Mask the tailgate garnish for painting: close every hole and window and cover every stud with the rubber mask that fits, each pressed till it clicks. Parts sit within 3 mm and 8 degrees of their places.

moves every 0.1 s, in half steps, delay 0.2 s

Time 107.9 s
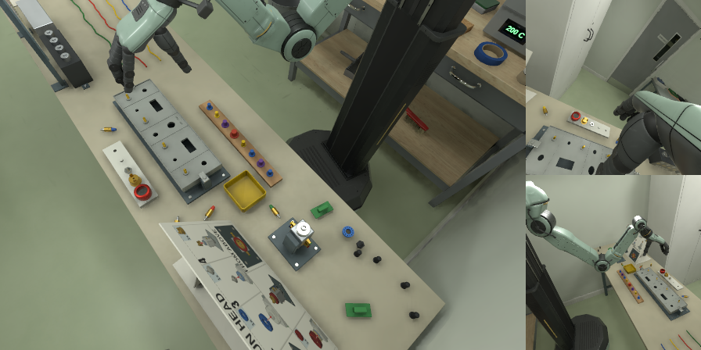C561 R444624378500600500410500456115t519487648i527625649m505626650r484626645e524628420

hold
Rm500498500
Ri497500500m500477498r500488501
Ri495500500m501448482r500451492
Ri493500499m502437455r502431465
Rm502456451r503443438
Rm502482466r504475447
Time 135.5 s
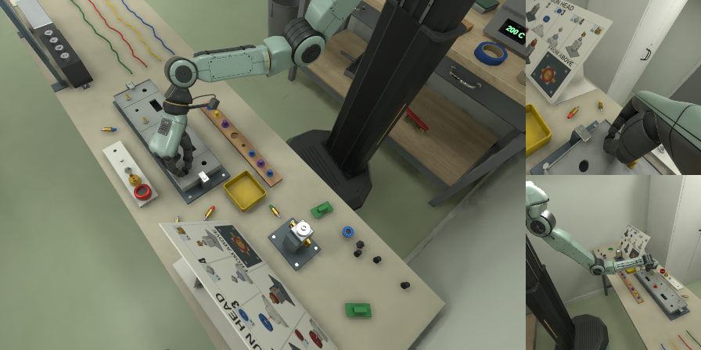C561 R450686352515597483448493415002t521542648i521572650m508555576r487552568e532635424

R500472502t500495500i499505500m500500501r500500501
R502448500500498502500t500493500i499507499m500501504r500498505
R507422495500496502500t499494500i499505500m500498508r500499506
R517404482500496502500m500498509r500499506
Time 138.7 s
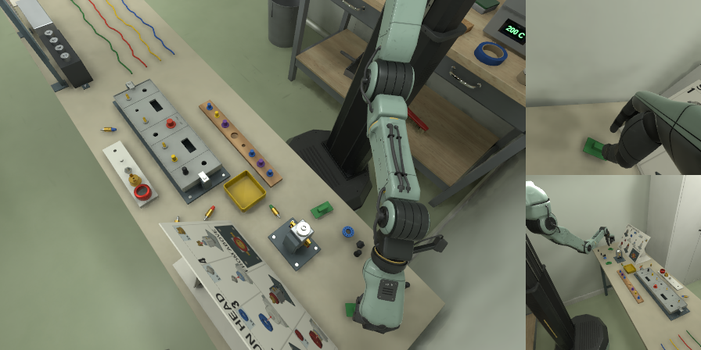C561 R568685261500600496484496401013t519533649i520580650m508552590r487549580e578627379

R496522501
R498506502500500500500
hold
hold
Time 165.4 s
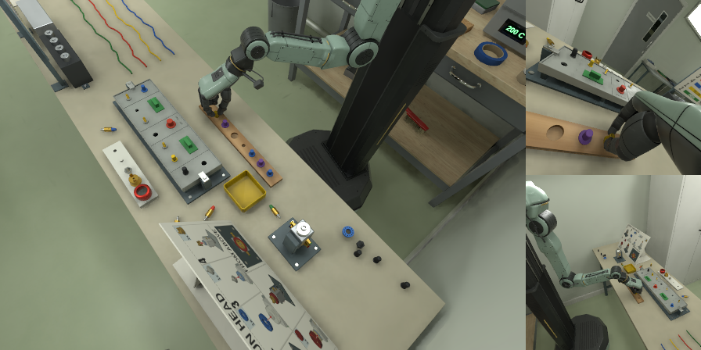C561 R468693412495600499405495471000t520544649i523570650m508552584r487548574e581654446

R486432501
R465416499m500500496r500501497
R432430497
R405460494t503519493m500501497r500501497
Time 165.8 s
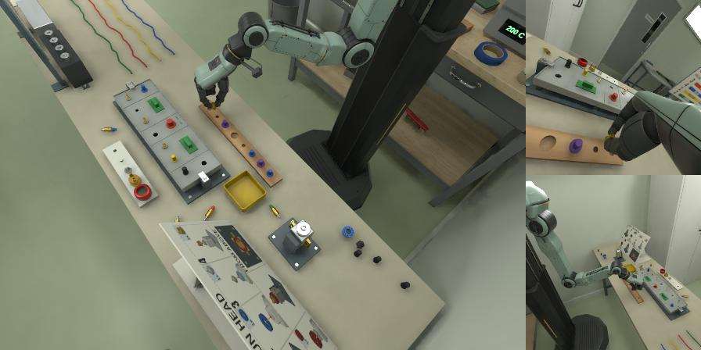C561 R465679412495600498404495471000t519544649i522569650m508553579r487549571e573653444

R391484493
R387494494
R384498492r500501499
R386498492
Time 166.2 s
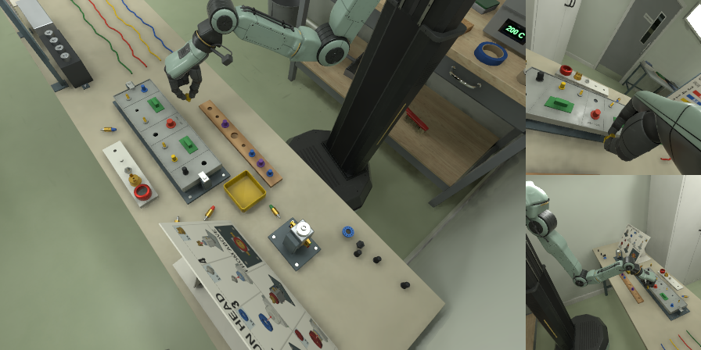C561 R442673410496600499404496471000t519545649i521570650m508554576r487550568e550647440

R391500493
R393502494
R403508494
R417518494
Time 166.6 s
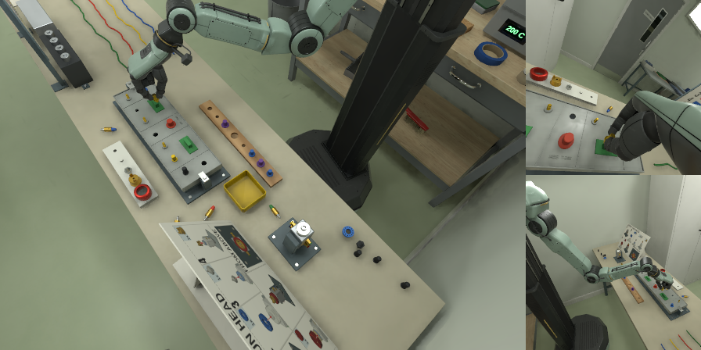C561 R417673409497600499405497471000t519545649i521570650m508554576r487551567e529636437

R444528495
R471534496
R491528498
hold
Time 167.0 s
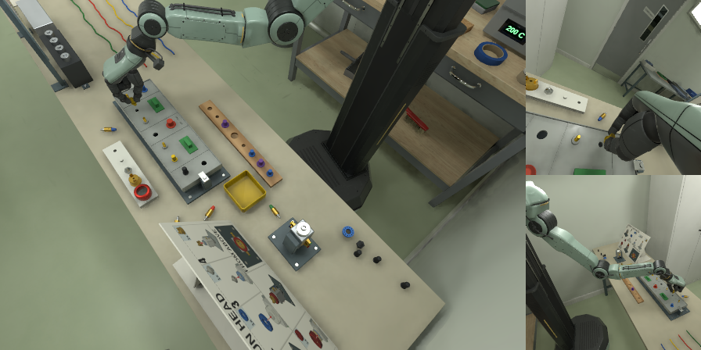C561 R405678408497600499404497471000t519545649i521570650m508554576r487551567e519628436

hold
hold
R500502500
R500506502496500499500
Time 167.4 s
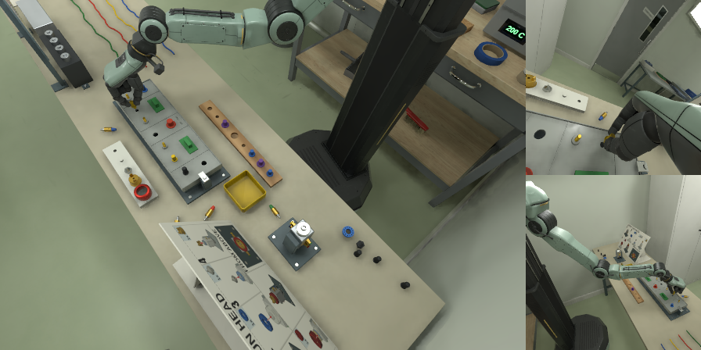C561 R404680408496600499404495471000t519545649i521570650m508554576r487551567e518627436

R503508504491500498500
R503510504
R502512502
R502514502
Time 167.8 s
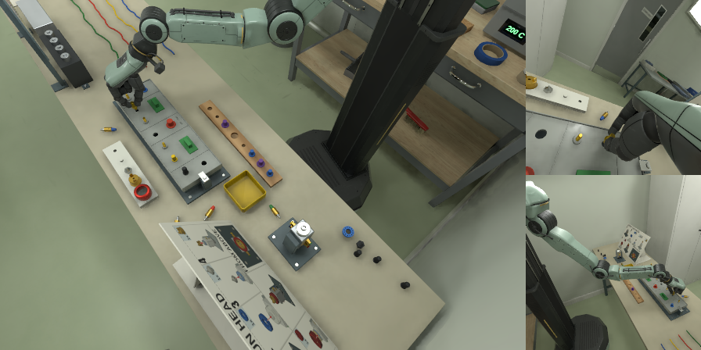C561 R404682408497600495404495471000t519545649i521570650m508554576r487551567e518628437

R500514502
R500514500
R502516500
R502518500
